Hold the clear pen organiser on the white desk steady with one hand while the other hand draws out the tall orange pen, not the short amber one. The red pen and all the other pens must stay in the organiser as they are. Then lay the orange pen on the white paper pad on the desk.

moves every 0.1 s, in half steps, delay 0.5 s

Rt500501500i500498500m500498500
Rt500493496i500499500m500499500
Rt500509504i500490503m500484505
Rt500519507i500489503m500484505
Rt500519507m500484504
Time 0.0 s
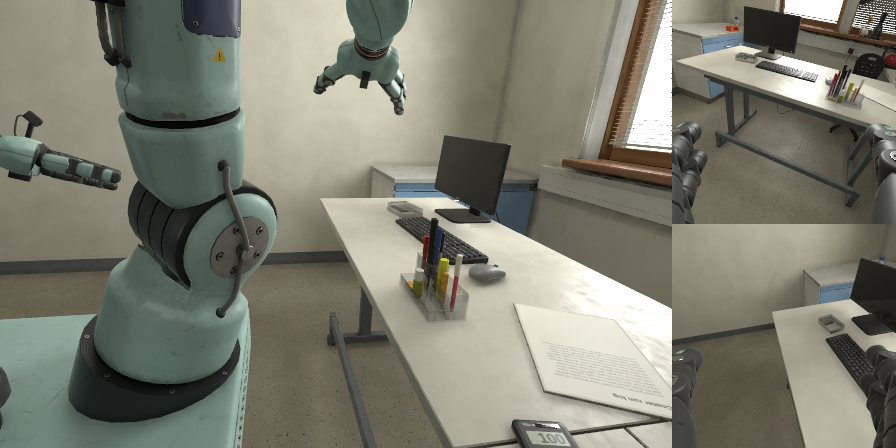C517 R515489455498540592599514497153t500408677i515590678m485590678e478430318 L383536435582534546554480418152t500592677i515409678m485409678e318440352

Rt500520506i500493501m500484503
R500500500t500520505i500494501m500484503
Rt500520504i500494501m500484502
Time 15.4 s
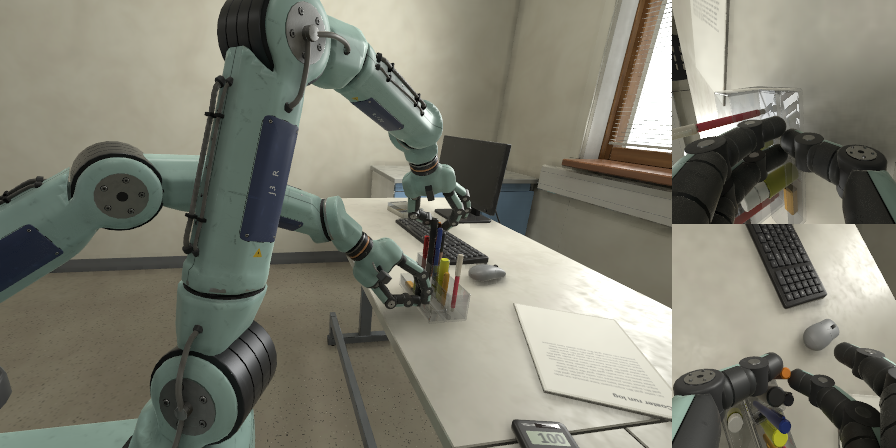C517 R567558458539580546592470474027t500488676i515559681m485515677e484480360 L551596426574566514435575487000t500508676i515493678m485493678e432524366

R504446518e514504504
R506456518e528504497
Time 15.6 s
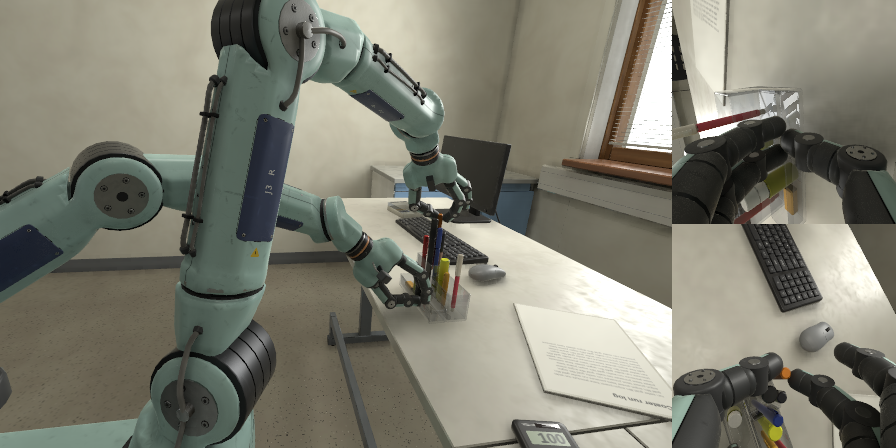C517 R567552458539580546592470474027t500488676i515559681m485515677e483480360 L551596426574566514435575487000t500508676i515493678m485493678e432524366

R504472514e528504495
R502484510e520502494
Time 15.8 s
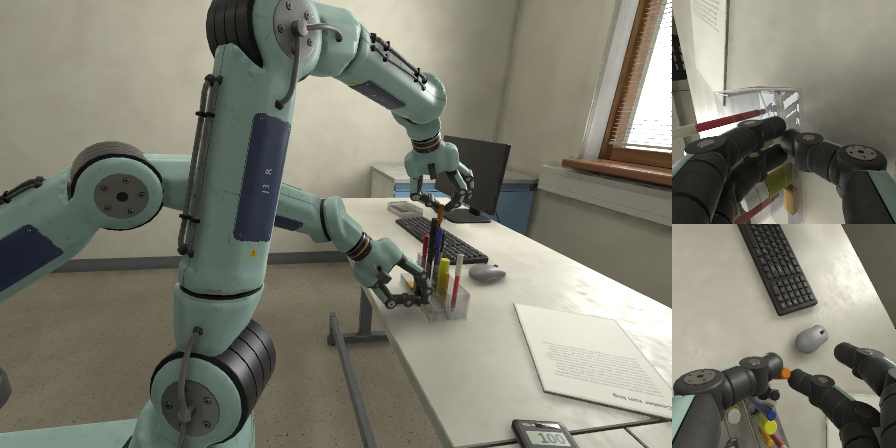C517 R567545458539580546592470474027t500488676i515559681m485515677e482480360 L551596426574566514435575487000t500508676i515493678m485493678e432524366

R502492506e512502496
hold
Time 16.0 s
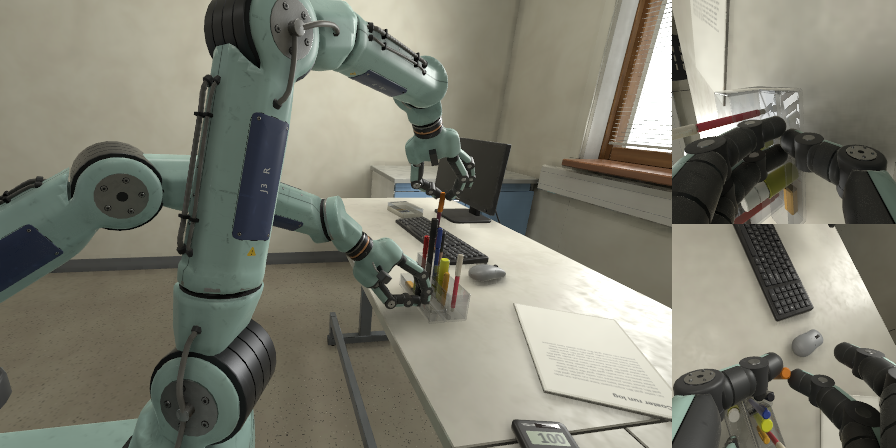C517 R567538460539580546592470474027t500488676i515559681m485515677e483480361 L551596426574566514435575487000t500508676i515493678m485493678e432525366

hold
hold
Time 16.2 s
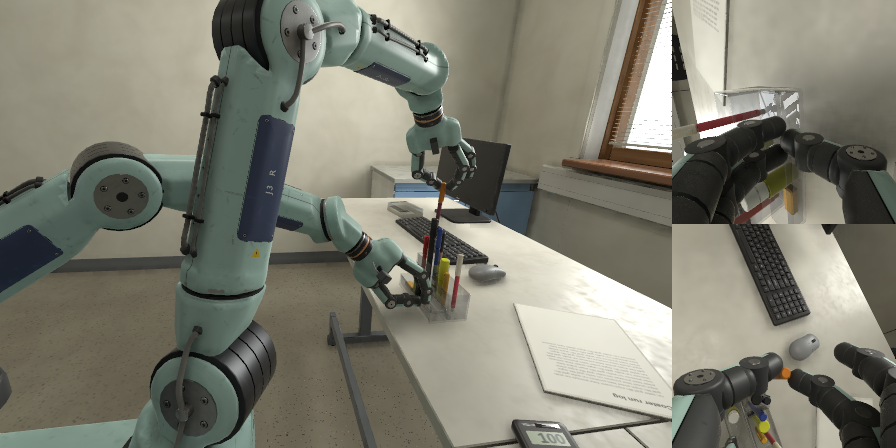C517 R568534461539580546592470474027t500488676i515559681m485515677e486480360 L551596426574566514435575487000t500508676i515493678m485493678e432524366

hold
R510504494498498496500 L500510500t500499500i500503499m500503499
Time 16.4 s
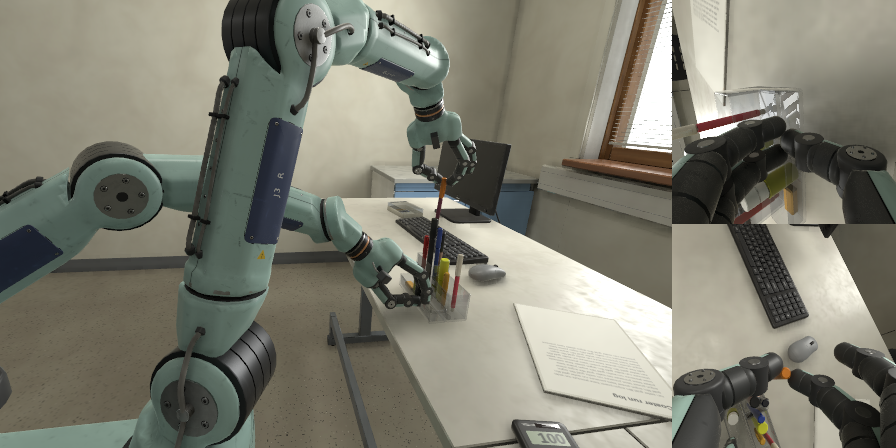C517 R568533462539580546592470474027t500488676i515559681m485515677e488481360 L551596426574566514435575487000t500508676i515493678m485493678e432525366

R522506486494496490500 L500508500t500499500i500501500m500501500
R536510479492494484500 L500506500t500501500i500499500m500499500
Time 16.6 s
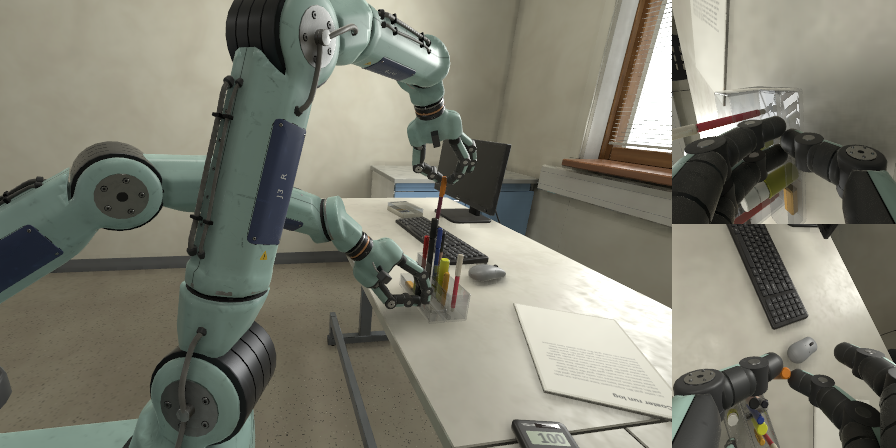C517 R568532462539580546592470474027t500488676i515559681m485515677e488481360 L551596426574566514435575487000t500508676i515493678m485493678e432525366

R551512471490490480500 L502504500
R561514461487488474500 L502502500t500502500i500499500m500499500
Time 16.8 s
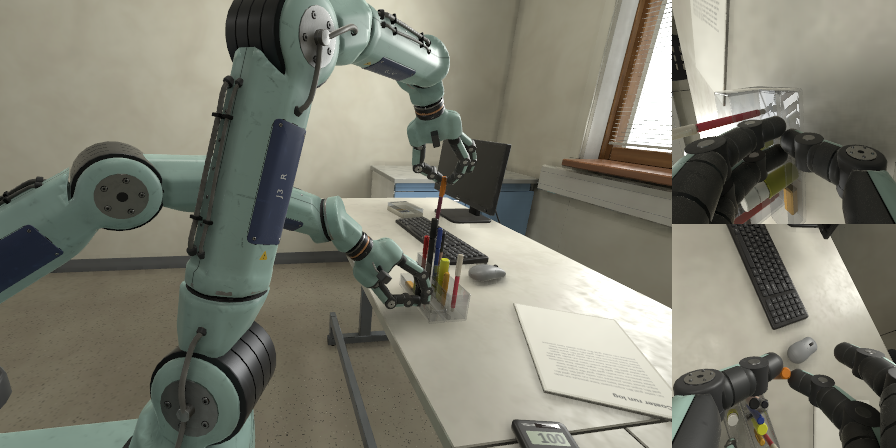C517 R568532462539580546592470474027t500488676i515559681m485515677e488481360 L551596426574566514435575487000t500508676i515493678m485493678e432525366

R569516456485486470500 L500500500t500502500i500498500m500498500
R567516453483484470500 L498496500t500507500i500494500m500494500
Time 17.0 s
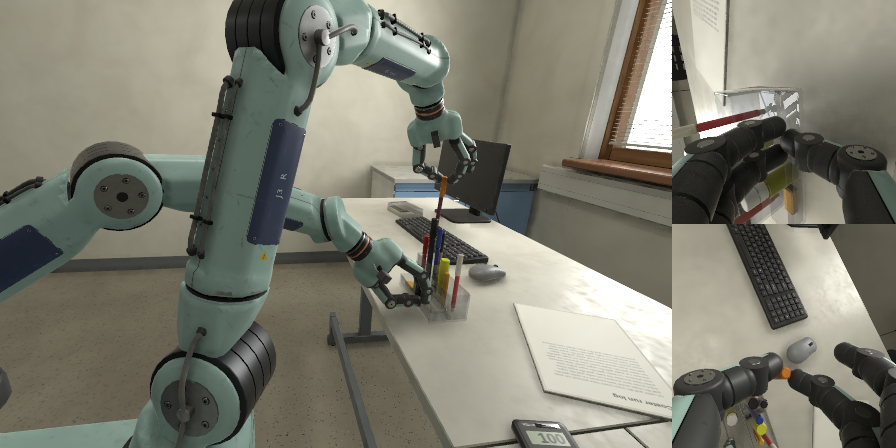C517 R569533461540580545592468476027t500488676i515559681m485515677e488481359 L551596426573566514435575487000t500508676i515493678m485493678e432525366

R565518451481484470500 L498494498t500507501i500492500m500492500
R561520451481484470500 L498490498i500494500m500494500
